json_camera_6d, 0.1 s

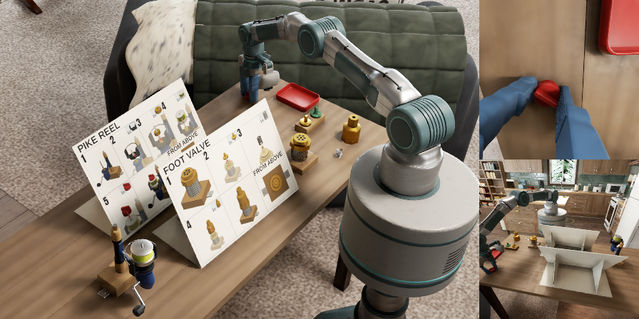R 45 -215 2381, 1 80 60, 53 51 -68, 34. Base. Camera 1410, 3 -75 -66
{"arm": {"position": [0.045, -0.215, 2.381], "rotation": [0.845, -0.325, 0.424, 0.534, 0.506, -0.677], "gripper": 0.034}, "base": [0.000, 0.000, 0.000]}

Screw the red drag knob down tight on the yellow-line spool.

{"arm": {"position": [0.046, -0.230, 2.366], "rotation": [0.846, -0.326, 0.422, 0.533, 0.504, -0.680], "gripper": 0.000}, "base": [0.000, 0.000, 0.000]}
